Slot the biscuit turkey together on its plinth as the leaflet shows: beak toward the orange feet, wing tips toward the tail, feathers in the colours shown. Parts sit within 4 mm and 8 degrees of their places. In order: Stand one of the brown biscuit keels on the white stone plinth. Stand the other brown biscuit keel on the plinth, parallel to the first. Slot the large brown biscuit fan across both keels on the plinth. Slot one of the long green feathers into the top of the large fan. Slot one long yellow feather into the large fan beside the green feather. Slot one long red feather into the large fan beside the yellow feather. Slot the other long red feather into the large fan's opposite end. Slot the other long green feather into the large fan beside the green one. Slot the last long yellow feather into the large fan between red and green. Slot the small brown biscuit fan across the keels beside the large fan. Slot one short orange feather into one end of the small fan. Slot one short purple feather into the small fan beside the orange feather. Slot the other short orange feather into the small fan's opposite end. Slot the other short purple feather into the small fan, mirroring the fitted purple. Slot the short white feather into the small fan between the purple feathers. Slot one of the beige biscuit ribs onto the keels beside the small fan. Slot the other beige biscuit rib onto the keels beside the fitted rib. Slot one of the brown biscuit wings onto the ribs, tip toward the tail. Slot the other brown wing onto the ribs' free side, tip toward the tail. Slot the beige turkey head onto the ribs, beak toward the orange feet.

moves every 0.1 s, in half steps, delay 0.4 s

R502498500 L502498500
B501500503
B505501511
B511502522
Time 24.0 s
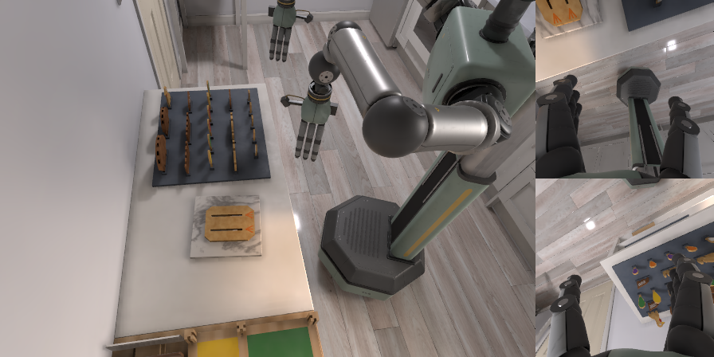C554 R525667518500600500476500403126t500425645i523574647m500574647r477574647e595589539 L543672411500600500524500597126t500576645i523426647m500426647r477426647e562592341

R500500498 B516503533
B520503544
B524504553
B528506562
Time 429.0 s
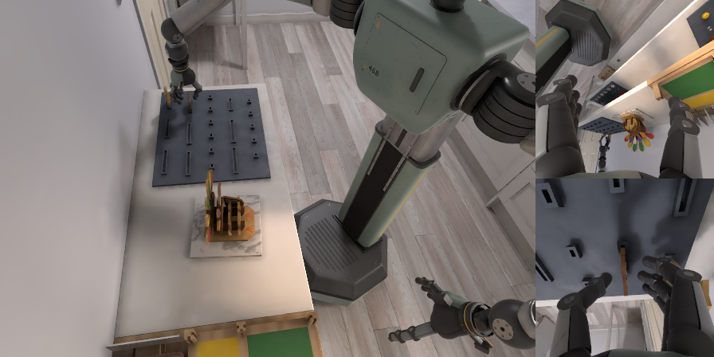C554 R432721506499599512401500488037t500472645i523533647m500526647r477534647e492607512 L597692294469591529431500427126t500576645i523426647m500426647r477426647e684604299

hold
hold
hold
hold
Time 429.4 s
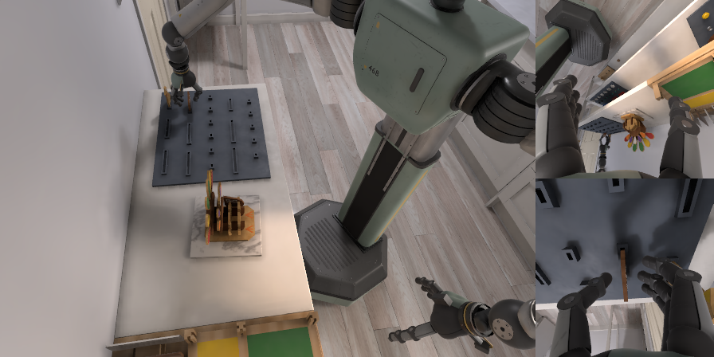C554 R432723506499599512401500488037t500472645i523533647m500526647r477533647e492608512 L597692294469591529431500427126t500576645i523426647m500426647r477426647e684604299

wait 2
Rt500506501m500497501
Rm500493498
Rt500506501m500492498
Rt500507500m500492498
Rt500508499m500494499
Rt500509499m500494499
Rt500508499m500494499
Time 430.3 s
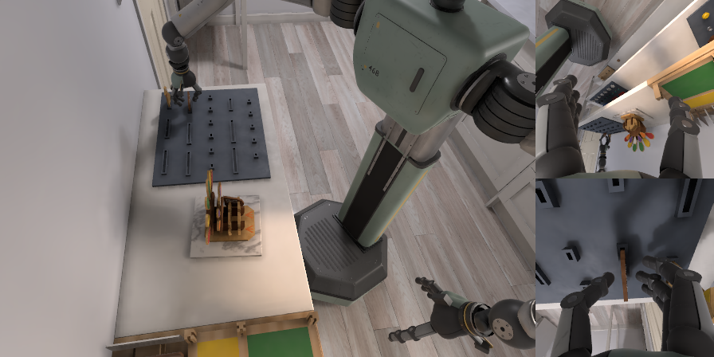C554 R432723506499599512401500488028t500476646i523533647m500522646r477533647e492608512 L597692294469591529431500427126t500576645i523426647m500426647r477426647e684604299

Rm500494499
Rm500494499
Rm500494499
Rm500494498
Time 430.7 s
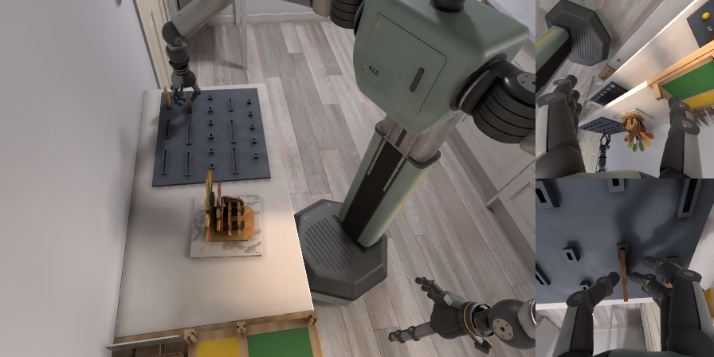C554 R432723506499599512401500488012t500485646i523533647m500514644r477533647e492608512 L597692294469591529431500427126t500576645i523426647m500426647r477426647e684604299

Rt500502499m500494497
Rt500503499
Rt500504498m500495498
Rt500505498
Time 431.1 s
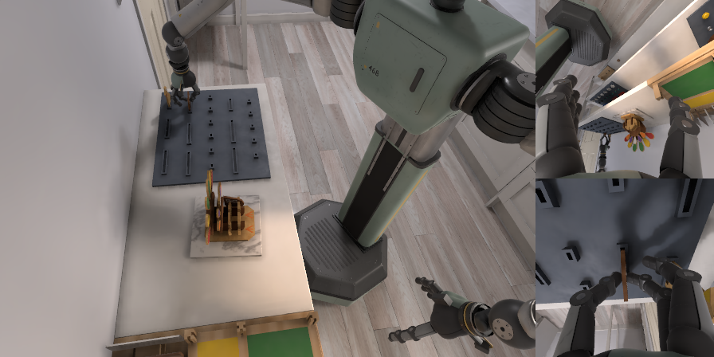C554 R432723506499599512401500488003t500488645i523533647m500509644r477533647e492608512 L597692294469591529431500427126t500576645i523426647m500426647r477426647e684604299

hold
hold
R502494500
R504490502
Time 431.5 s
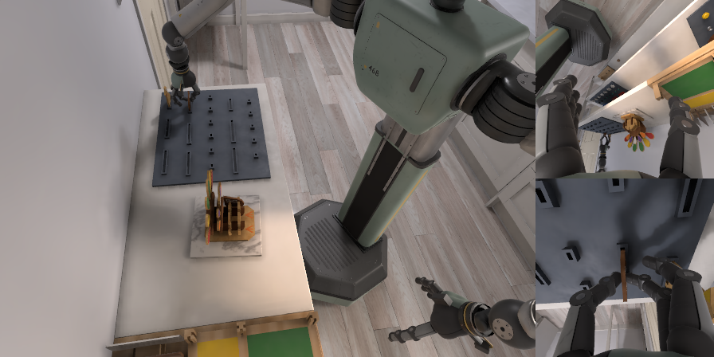C554 R432723506499599512401500488002t500488645i523533647m500508643r477533647e492608512 L597692294469591529431500427126t500576645i523426647m500426647r477426647e684604299

R504484502
R504480500
R506476497
R509474493
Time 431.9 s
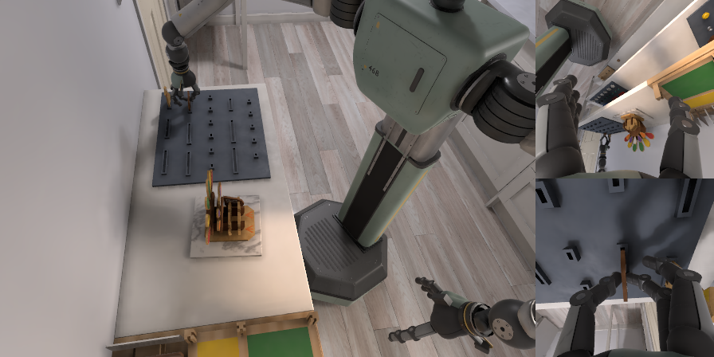C554 R432723506499599512401500488002t500488645i523533647m500508643r477533647e492608512 L596692294469591529431500427126t500576645i523426647m500426647r477426647e684604299

R518474484500496500500
R527472473500490500500
R540464459500484500500
R550456446500482500500
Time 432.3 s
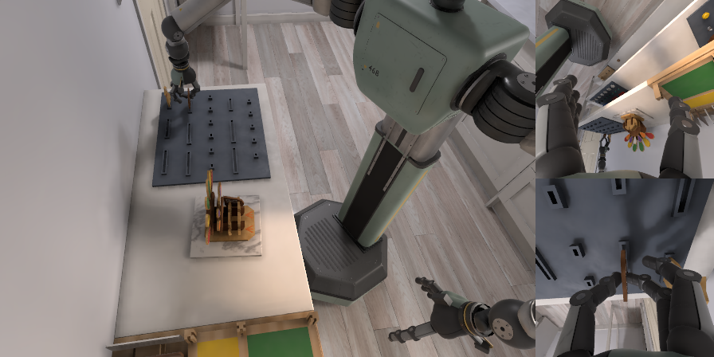C554 R433719506499599512401500488002t500488645i523533647m500508643r477533647e493607514 L597692294469591529431500427126t500576645i523426647m500426647r477426647e684604299

R556454438500480500500
R557456435500478500500e512484515
R555466434500474500500
R555480432500470498500
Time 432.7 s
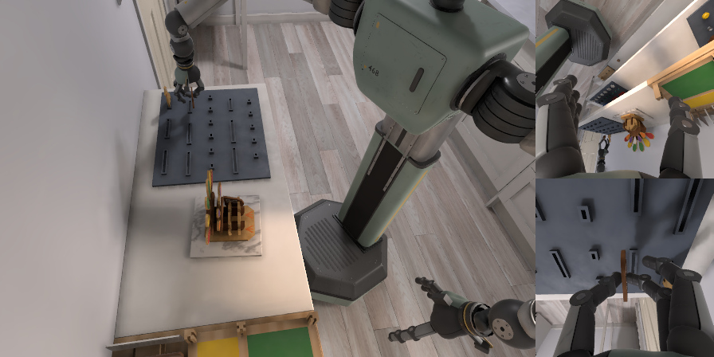C554 R439712499497599512402500479002t500488645i523533647m500508643r477533647e497604519 L596692294469591529431500427126t500576645i523426647m500426647r477426647e684604299

R559488431502468498500
R561488431500468498500
R563490429500466498500
R561492431500468500500
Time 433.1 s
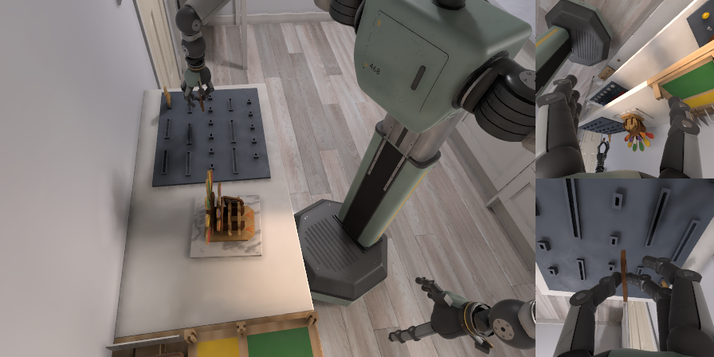C554 R451704484495599511408499462002t500488645i523533647m500508643r477533647e500601523 L597692294469591529431500427126t500576645i523426647m500426647r477426647e684602299

R561494431500468500500e474492469 Le500500498
R563494431500466498500
R561488429500466500500
R563488429500468500500
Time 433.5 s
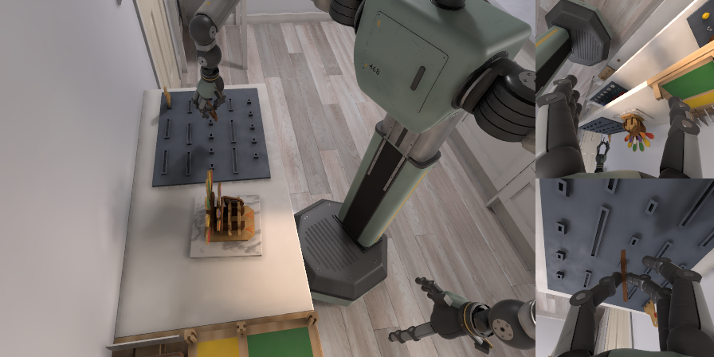C554 R464702468492599510420500440002t500488645i523533647m500508643r477533647e499601521 L597692294469591529431500427126t500576645i523426647m500426647r477426647e684603299

R561490429500468498500
R558490427500466498500e462486426
R556490427502468500500e460472412
R550488428500470500500
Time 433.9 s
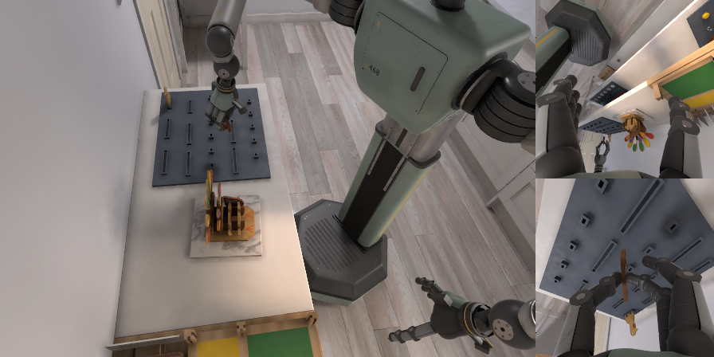C554 R477700453490599509437500422002t500488645i523533647m500508643r477533647e493600514 L597692294469591529431500427126t500576645i523426647m500426647r477426647e684603299

R538492421500474498500e472484407
R523494415500480498500
R512496412500484500500e482474393
R511496414500484500500
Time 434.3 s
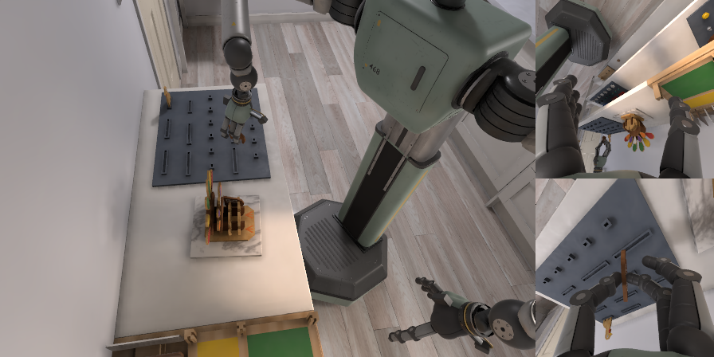C554 R489698436488599507458501409002t500488645i523533647m500508643r477533647e485596498 L597692294469591529431500427126t500576645i523426647m500426647r477426647e684602299

R509496413500484500500e497484402
R510498410498486500500
R510498410498486500500
R510500412500484498500
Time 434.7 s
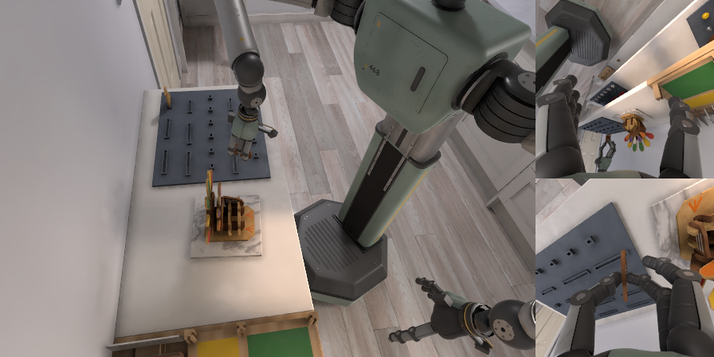C554 R493697417488599505472502404002t500488645i523533647m500508643r477533647e479592476 L597692293469590529431500427126t500576645i523426647m500426647r477426647e684602299

R508500411500484500500
R510498408498484500500e521500415
R510496408498484500500
R509496413498484500500
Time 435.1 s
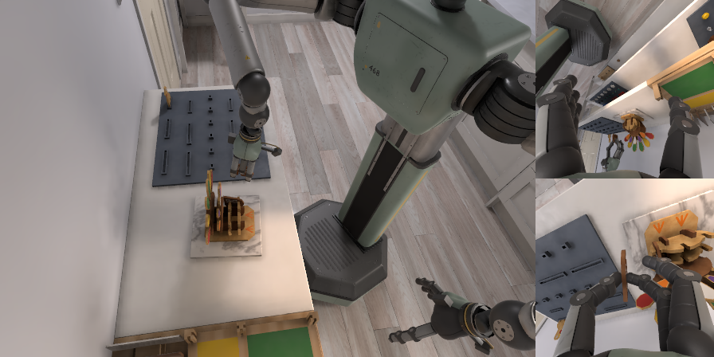C554 R495697397487599504484502401002t500488645i523533647m500508643r477533647e479591456 L597692293469590529431500427126t500576645i523426647m500426647r477426647e684603299

R507500417500486500500
R501502419500486500500
R491512437498490500500
R481522460498494500500
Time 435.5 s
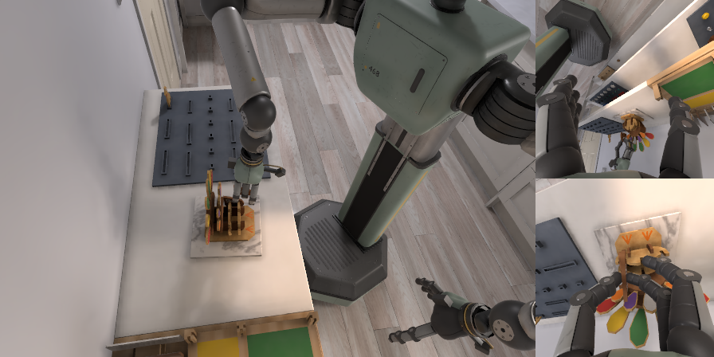C554 R496697377487599503496502400002t500488645i523533647m500508643r477533647e483591438 L597692293469590529431500427126t500576645i523426647m500426647r477426647e684603299

R480524480e513512474
R483520490 Le496498496
R490512497
hold
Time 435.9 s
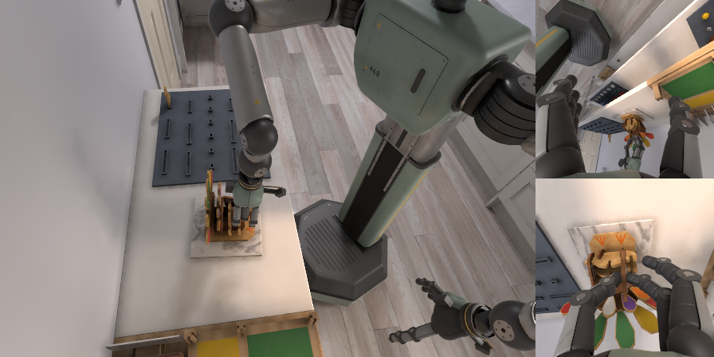C554 R495699361487599502504503400002t500488645i523533647m500508643r477533647e489594424 L597692293469590529431500427126t500576645i523426647m500426647r477426647e685603299

hold
hold
hold
hold
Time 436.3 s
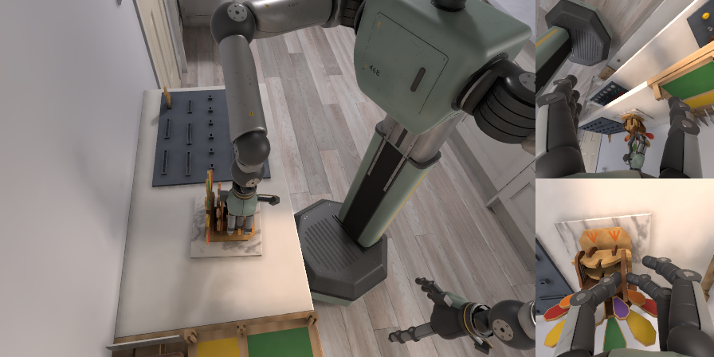C554 R492703358487599502505502400002t500488645i523533647m500508643r477533647e490596421 L597692293469590529431500427126t500576645i523426647m500426647r477426647e684603299

R500498504
R499498506
hold
hold
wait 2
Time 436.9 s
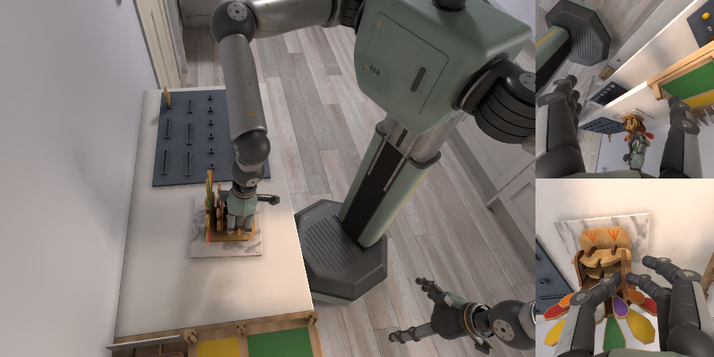C554 R492703358487599501505502400002t500488645i523533647m500508643r477533647e490596421 L597692293469590529431500427126t500576645i523426647m500426647r477426647e684603299

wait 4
R500500502
R496500500502500502500
R492502499504500502500
R492502499
R492504501502500500500
R494506503
